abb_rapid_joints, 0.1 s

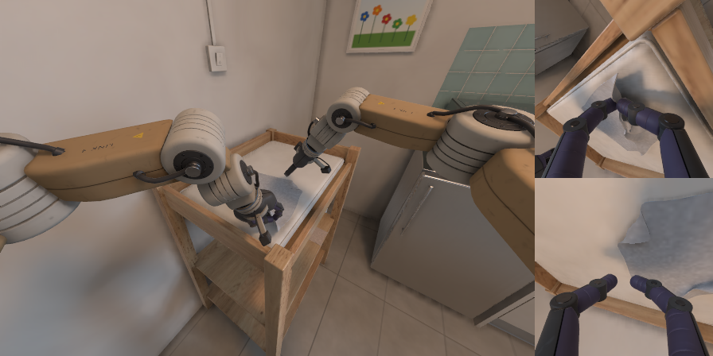R joints 109 22 -100 65 -59 -3 2, 650 -199 976, 59 17 -79, -59 76 -28, 14, tips 0 -16 146, 0 15 146. L joints 105 -4 -85 86 -73 -13 99, 446 -83 955, 40 -38 -84, -6 90 -43, 0, tips 0 -1 142, 0 -11 148. Torso joints 416. Head -10 33. Camera 119 -17 1305, 82 -15 -55, -17 -98 0
T_ROB_R: MoveAbsJ [109.0,21.8,-99.9,64.5,-59.3,-2.8,2.0], vmax, fine, tool0;
T_ROB_R: g_MoveTo 14.3;
T_ROB_R: Set_thumb [0.0,-15.9,145.9];
T_ROB_R: Set_index [0.0,15.0,146.5];
T_ROB_L: MoveAbsJ [105.2,-4.1,-84.6,86.1,-72.8,-12.6,99.2], vmax, fine, tool0;
T_ROB_L: g_MoveTo 0.0;
T_ROB_L: Set_thumb [0.0,-0.6,141.7];
T_ROB_L: Set_index [0.0,-10.6,148.4];
Set_torso [416.0];
Set_head [-10.1,33.1];

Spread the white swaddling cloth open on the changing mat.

T_ROB_R: MoveAbsJ [109.0,20.7,-98.7,66.3,-62.1,-4.0,13.5], vmax, fine, tool0;
T_ROB_R: g_MoveTo 14.7;
T_ROB_R: Set_thumb [0.0,-15.3,146.7];
T_ROB_R: Set_index [0.0,15.4,146.9];
T_ROB_L: MoveAbsJ [105.2,-4.1,-84.6,86.1,-72.7,-12.5,99.0], vmax, fine, tool0;
T_ROB_L: g_MoveTo 0.1;
T_ROB_L: Set_thumb [0.0,-22.4,127.6];
T_ROB_L: Set_index [0.0,34.3,114.6];
